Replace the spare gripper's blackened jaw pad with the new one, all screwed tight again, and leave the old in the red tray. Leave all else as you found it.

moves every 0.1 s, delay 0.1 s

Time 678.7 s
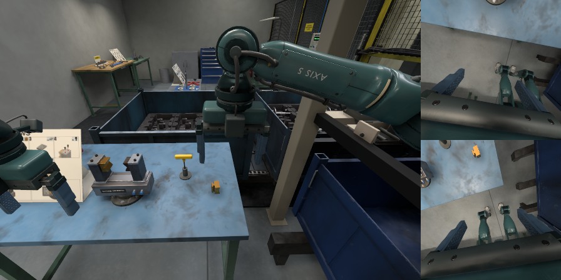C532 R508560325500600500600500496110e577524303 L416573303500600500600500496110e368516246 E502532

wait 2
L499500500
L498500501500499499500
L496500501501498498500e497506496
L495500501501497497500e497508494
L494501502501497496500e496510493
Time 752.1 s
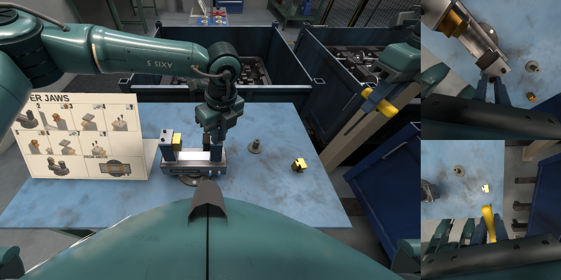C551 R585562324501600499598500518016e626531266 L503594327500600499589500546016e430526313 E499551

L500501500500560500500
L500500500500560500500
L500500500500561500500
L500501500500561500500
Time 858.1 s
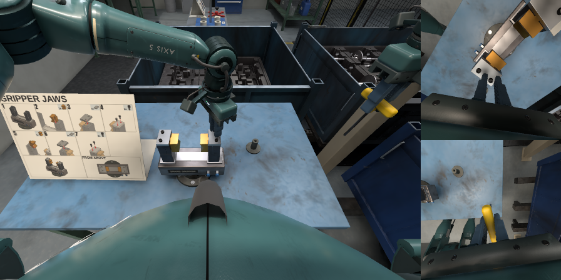C551 R585562324501600500598500518016e626530265 L501594335500600500442500582016e434514311 E499551

L500500500500440500500
L500500500500439500500
L500500500500439500500
L499500499500440500500
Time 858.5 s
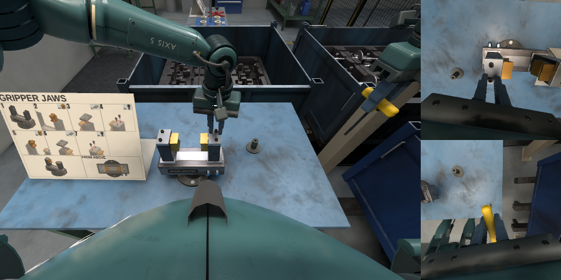C551 R585561324501600500598500518016e626530266 L501593335500600500400500506016e436509310 E499551

L500499500500440500500
L501499500500440500500e512484493
L501500500500439500500
L500500500500439500500
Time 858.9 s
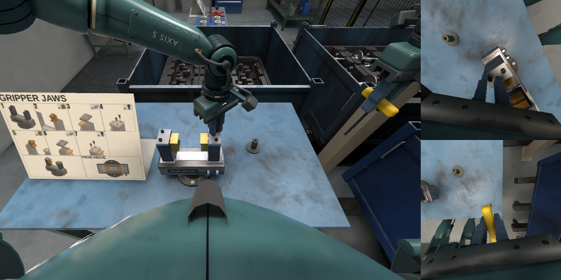C551 R585561324501600500598499518016e626530266 L501593335500600500433500426016e440504307 E499551

L499500500500440500500
L500499499500448500484
L501500499500489500500
L500500500500534500500
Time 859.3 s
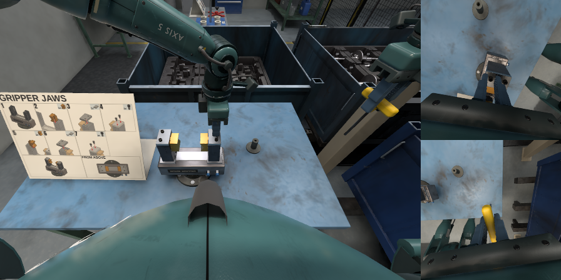C551 R585561324501600500598500518016e626530266 L501593335500600500512500401012e445498304 E499551

L501501498499557500500
L501501498499562500500
L500501498499562500500
L500501498500562500500
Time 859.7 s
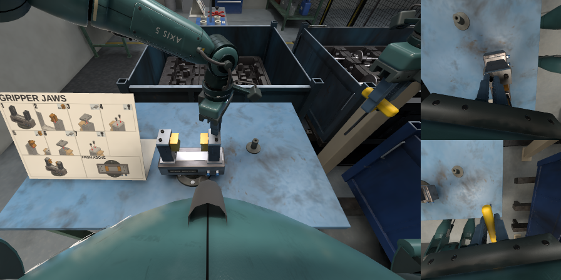C551 R585561324501600500598500518016e626530265 L501593336500600501449500414009e441502307 E499551

L500500498500562500500
L500500498499562500500
L500500498499562500500e493512505
L500500499499562500500
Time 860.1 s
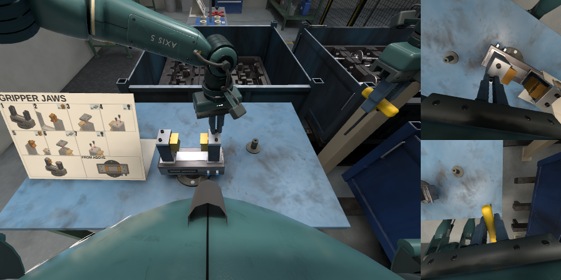C551 R585561324500600500598500518016e626530265 L502593335500600501401500486009e437508309 E499551

L499500499500562500500
L499499499500562500500
L499499499500562501500
L499499499500562501500
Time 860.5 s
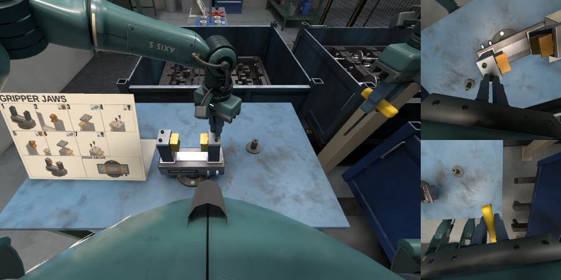C551 R585562324500600500598500518016e626530265 L502593335501600501427500569009e434514311 E499551

L499499499500562500500e497509502
L499499499500562500500e497508501
L499500500500561500500e497509502
L499500500500561500500e497509502
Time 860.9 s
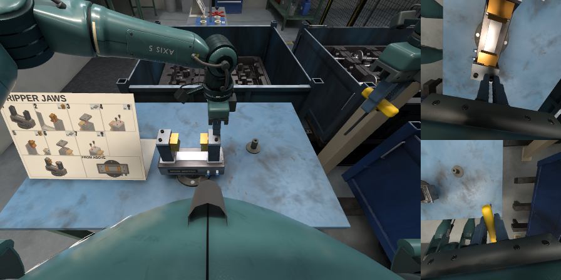C551 R585561324501600500598500518016e626530265 L501593335500600500509500600009e433517312 E499551

L499500500500561500500e497508502
L499500500500561501500
L499500500500561501500
L499499500500561500500
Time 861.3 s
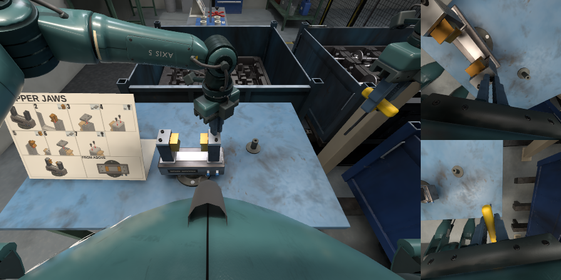C551 R585562324500600500598500518016e626530265 L501593335500600500584500555009e431521313 E499551

L499500500500560500500
L499500500500560500500
L499500500500560500500e499503500
L500500500500557500500
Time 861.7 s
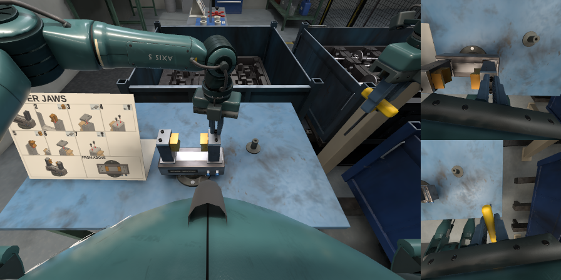C551 R585562324500600500598500518016e626530265 L501593335500600500595500469009e430525313 E499551

L500500500500536500500
L500500500500513500500
hold
hold
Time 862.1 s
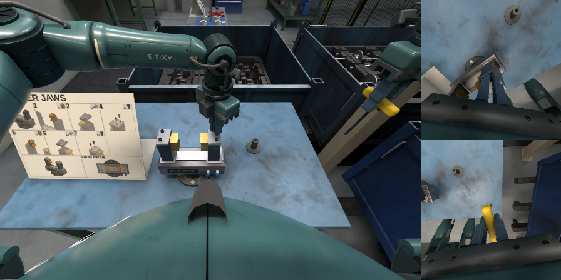C551 R585561324501600500598500518016e626530266 L501593336500600500565500424009e430525313 E499551

L500500500500475500514
L500500500500450500507
L501500500500440500500
L501500500500440500500e503492499
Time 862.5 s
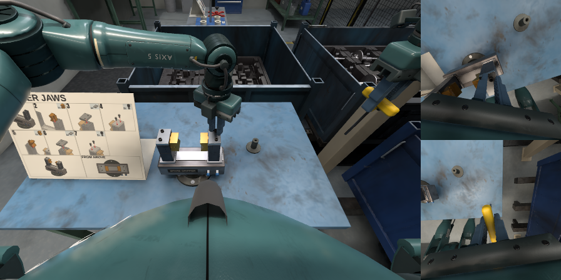C551 R585561324501600500598500518016e626530266 L501593336500600500588500452016e430524313 E499551

L500499500500440500500e503490499
L500499500500440500500
L499500499500439500500
L500500500500439500500
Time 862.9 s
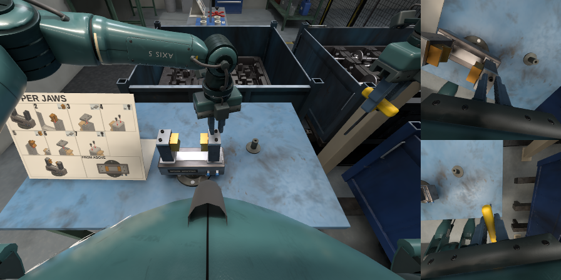C551 R585561324500600500598500518016e626530266 L501593335500600500588500548016e432521313 E499551

L500500500500440500500
L500500500500440500500e503490498
L499500500500439500500e502489498
L499500500500439500500e502490498
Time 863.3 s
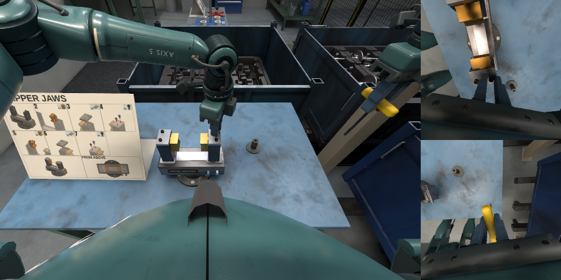C551 R585561324501600500598500518016e626530265 L501593335500600500528500596016e432519312 E499551

L500500500500440500500e503491497
L501500500500440500500e504490497
L501500500500439500500
L500500500501439500500
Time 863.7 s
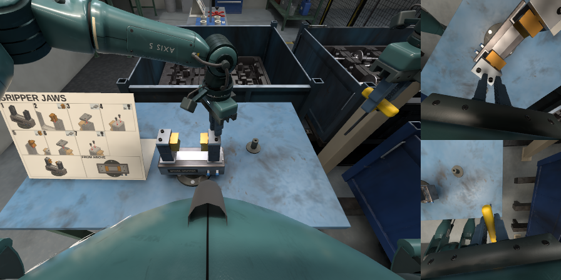C551 R585561324501600500598500518016e626530266 L501593335500600500443500582016e434514311 E499551

L499500500500440500500
L500499500500440500500
L500500500500440500500e508486495
L500501500500439500500
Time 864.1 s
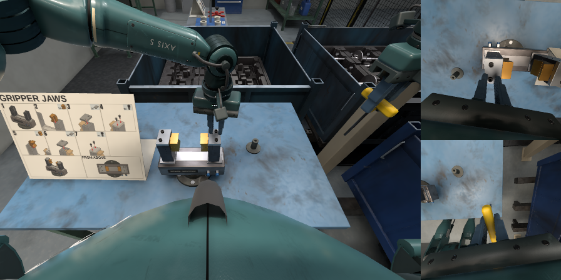C551 R585562324501600500598500518016e626530265 L501593335500600500400500506016e436511310 E499551

L500500499500439500500
L500499499500440500500
L500499500500440500500
L500500500500439500500
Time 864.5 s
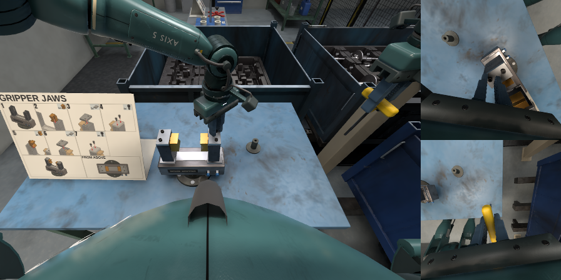C551 R585561324501600500598500518016e626530266 L501593335500600500441500419016e441503307 E499551

L501500500500439500500
L500499500500448500484
L500499500500490500500
L500500500500535500500
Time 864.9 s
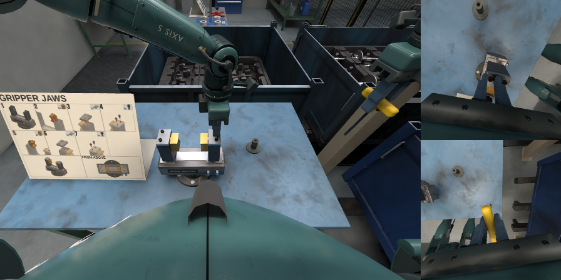C551 R585561324501600500598500518016e626530266 L501593336500600500512500401015e444499305 E499551

L500501499499556500500
L500501499500561500500
L500501499500561500500
L501501499499562500500
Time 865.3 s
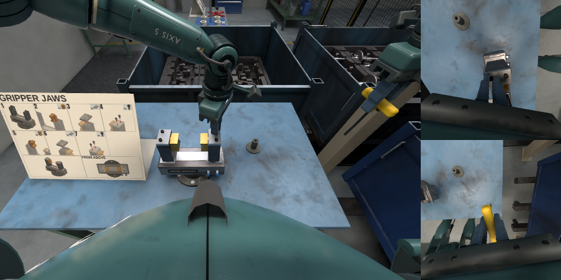C551 R585561324500600500598500518016e626530265 L501593336500600501449500414008e440503307 E499551

L501501498499562500500e493512505
L501501498500561500500
L500501498500561500500
L500501499499561500500
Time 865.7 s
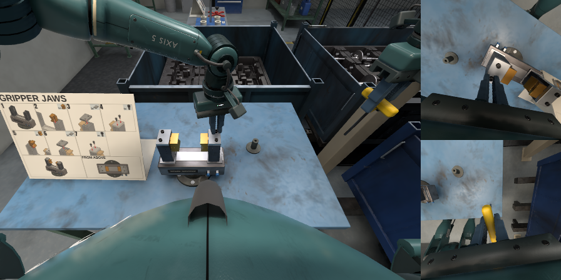C551 R585562324500600500598500518016e626530265 L502593336500600501400500498008e436510310 E499551

L500501499499561500500
L499501499500561500500
L499501499500561500500
L499501499500561500500e496509502
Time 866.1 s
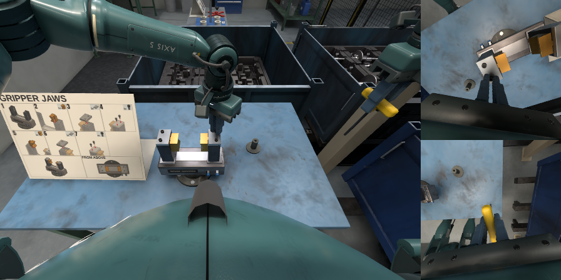C551 R585562324500600500598500518016e626530265 L502593335500600501428500569008e434514311 E499551

L499501499500561501500e497508502
L499501499500561501500e497509502
L499501499499560501500e497508502
L499500500499560500500e497508502
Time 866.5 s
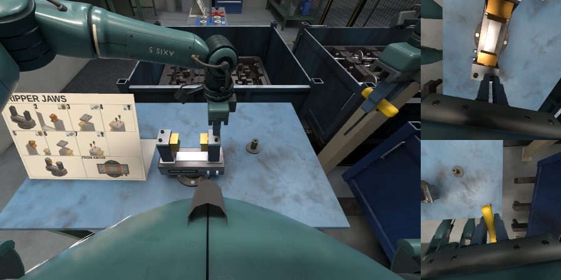C551 R585562324500600500598500518016e626530265 L501593335500600501510499600008e432518312 E499551

L499500500500560500500
L499500501500561500500
L499500501500561501500
L499500501500560500500
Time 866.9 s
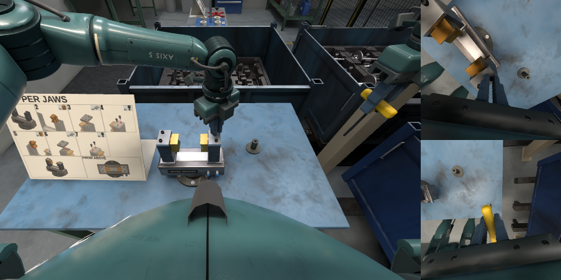C551 R585562324500600500598500518016e626530265 L501594335501600500584500555008e431522313 E499551

L500500501500560500500
L500500501501561500500
L500500500501561500500e500503500
L500500500500556500500e500502500
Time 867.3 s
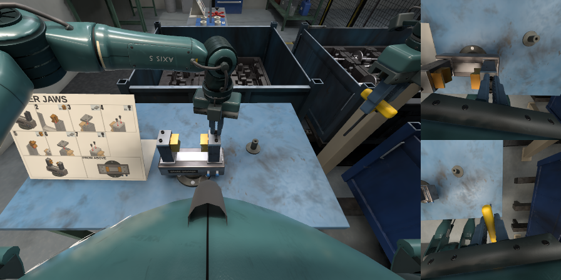C551 R585562324501600500598500518016e627530265 L501594335500600500595500469008e431526313 E499551

L500500500500535500500
L501500500500513500500
hold
hold
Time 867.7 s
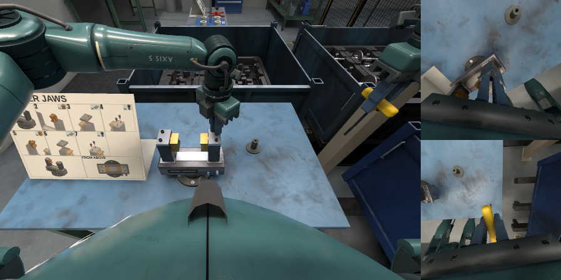C551 R585561324501600500598500518016e626530266 L501593336500600500565500424008e430526313 E499551

R483500502500497500500 L501498500500500500514
R464499504500494500500 L500495500500500500510
R452498506500491500500 L493483500500498500500
R449498507500490500500 L483472499500496500500
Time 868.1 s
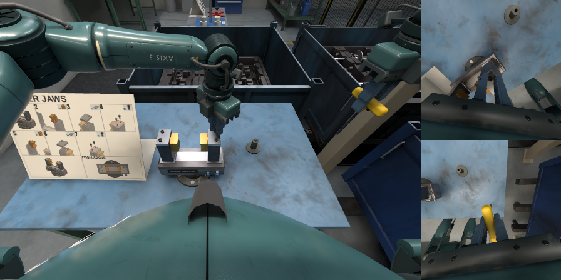C551 R578561325501600500598499522016e624530270 L501592336500600500565500424018e430525313 E499551

R448498506500490500500 L467471500500493500500
R449499506500490501500e474491534 L453477501500490500500
R448499508500490501500 L445480500500488500500
R447500510500490500500 L443480499500488500500e452490478
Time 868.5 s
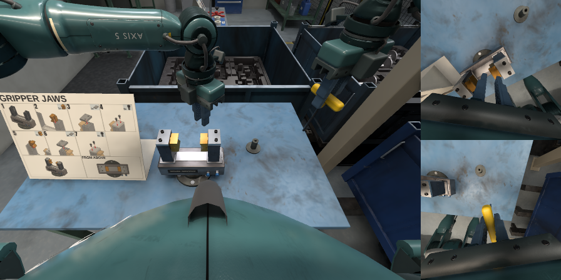C551 R556561327501600500593499536016e615527285 L488581336500600500572500431018e418520310 E499551

R445501509500490500500 L444480499500488500500e454490475
R445502507500491501500 L443481499499488500500e457494473
R444501506500491501500 L444482499499488500500e460497472
R444501507500490500500 L446483498500489501500e465499472
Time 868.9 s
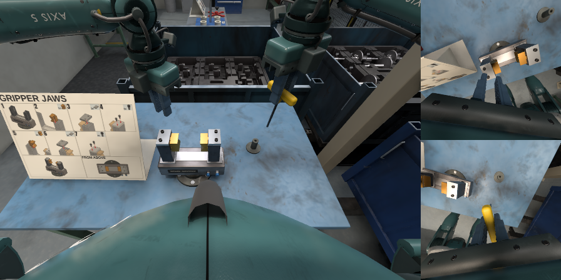C551 R533561331501600499587500549016e599524300 L464573335501600500584500445018e398516299 E499551

R446500507501490500500 L453485500500491501500e473499475
R449500506501491501500 L462489502499492500500
R460504505500493501500 L479494502
R471509504500495501500
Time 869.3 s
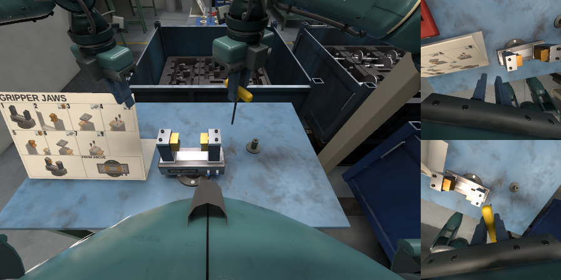C551 R510561334501600500579500561016e579522310 L443566335501600500591499458018e385516288 E499551

R486510502 L501500501500500501500
R497507501501499500500
R501504500 L500500500
hold
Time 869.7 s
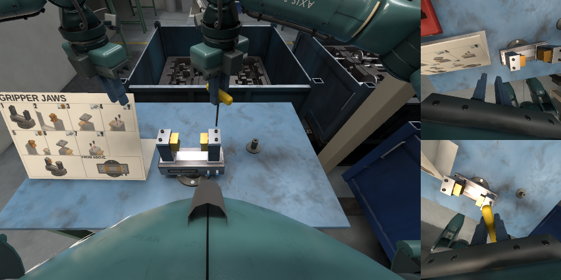C551 R502565335500600500576500565016e572523312 L442566336500600500591500459018e384516288 E499551

R500501500
hold
hold
hold
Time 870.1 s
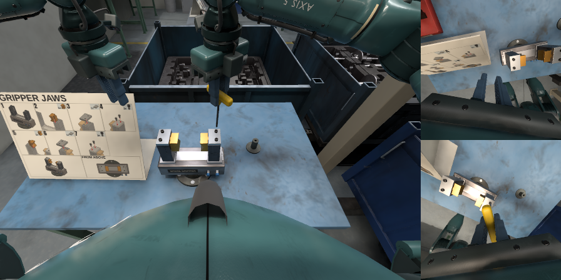C551 R502565335501600500576499565016e572524312 L442566336500600500591500459018e384516288 E499551

R499503498
R498506497
R499507498
R499505500
R500503501
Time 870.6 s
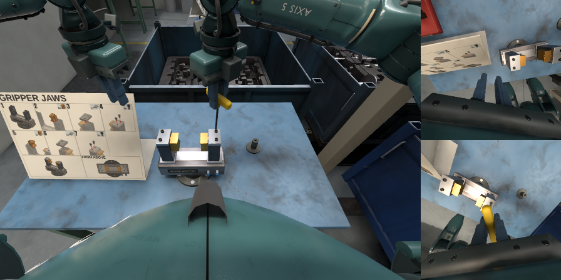C551 R501567334501600500576499565016e572525312 L442566336500600500591500459018e384516288 E499551

R500502500
R500503499
R500503499
R501503500
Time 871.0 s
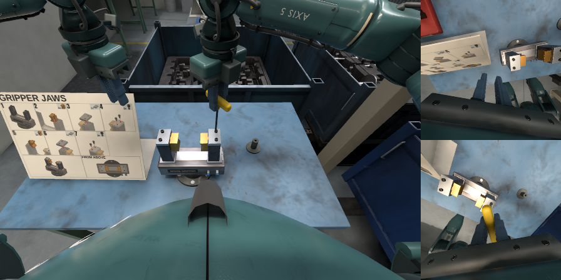C551 R501569334501600500576499565016e572525313 L442566336500600500591500459018e384516288 E499551

R501503500499503500500
R500504500499521500500
R499504500500540500500
R499504499500549500500 L500500500
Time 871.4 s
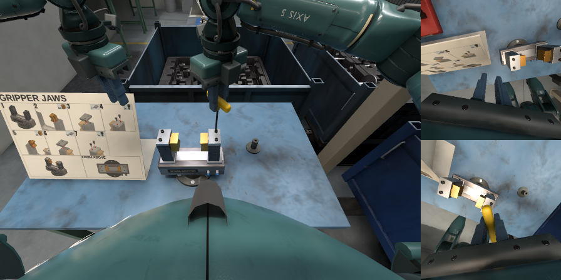C551 R501569334500600500583500555016e573525313 L442566336500600500591500459018e384516288 E499551

R499504499500551500500e499494499
R499504500499552500500
R499504500499552499500
R499503501499551499500
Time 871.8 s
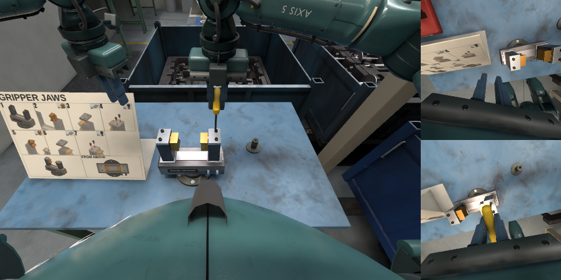C551 R501568334499600500599501485016e573523312 L442565336500600500591500459018e384516288 E499551

R500503501499551499500
R501503501499552500500
R501504500500552499500
R500504500499552499500
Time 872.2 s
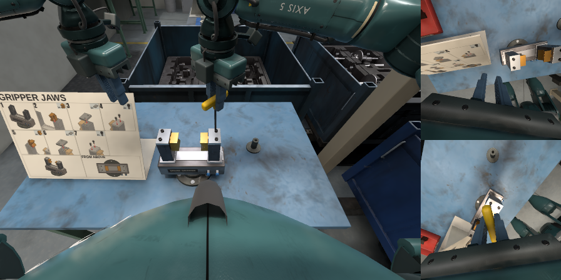C551 R500568335499600500562500421016e572521312 L442565336500600500591500459018e384516288 E499551

R500504500499551499500
R501504500499551499500e499493499
R501504500499552499500e499492499
R501504500499552500500e499494499
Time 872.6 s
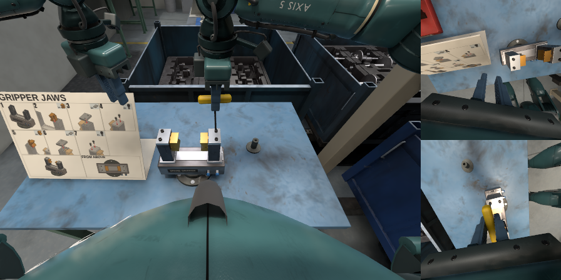C551 R500569335499600501491501400016e572519311 L442565336500600500591500459018e384516288 E499551

R501504500499551500500e500495499
R501502500499550500500
R501502500499546500500
R501502499499530500500
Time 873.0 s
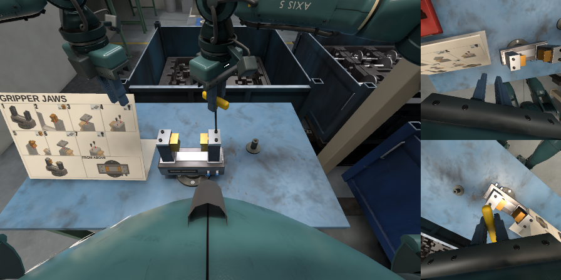C551 R501570336500600501425500433016e572516311 L442566336500600500591500459018e384516288 E499551

R501502499499513500500
hold
hold
R500500499
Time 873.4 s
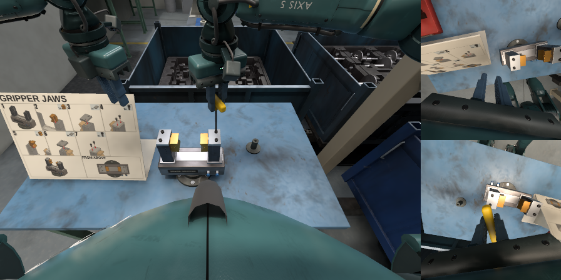C551 R501570335499600500410500456016e572516311 L442566336500600500591500459018e384516288 E499551

hold
R500500499499503500500
R500500500499516500500
R501500500500530500500
R501500500500536500500
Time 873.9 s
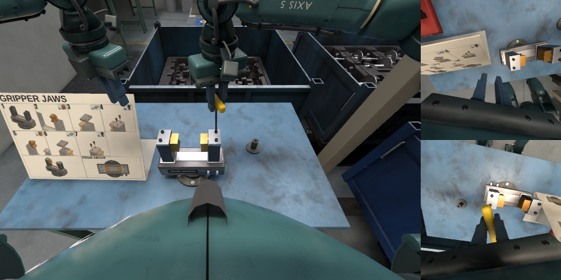C551 R501570335500600500406500465016e572515311 L442566336500600500591500459018e384516288 E499551

R502500500499537499500
R502500500499536499500
R501500500500533499500
R501500499500522500500
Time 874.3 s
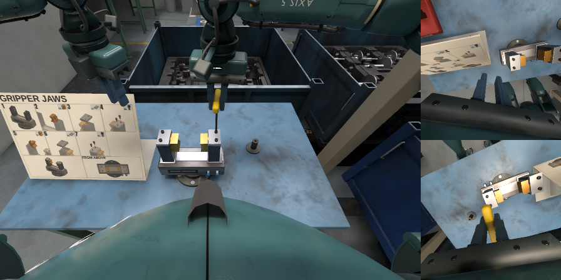C551 R501570335500600500402500518016e572513310 L442566336500600500591500459018e384516288 E499551

R501500499500510500500
hold
R501500500499502499500
hold
